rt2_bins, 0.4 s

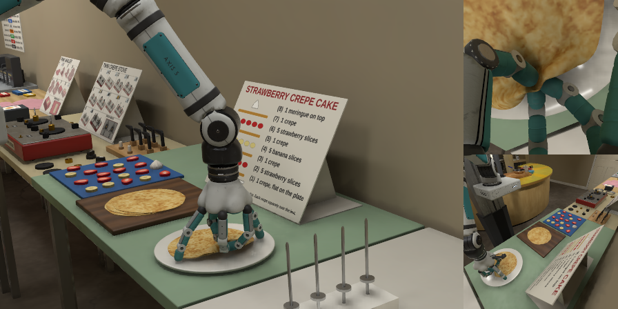R 450 -419 23, 0 0 -100, -19 -98 0, 4, tips 0 -17 132, 93 -30 143, 7 -1 135, -5 0 135, -94 -30 143. Base. Camera -313 -1355 544, 62 74 -26, 75 -65 -6

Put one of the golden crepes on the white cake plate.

0 126 119 133 128 128 128 179 128 113 132 141 124 120 145 150 133 111 151 133 115 124 120 128 128 128
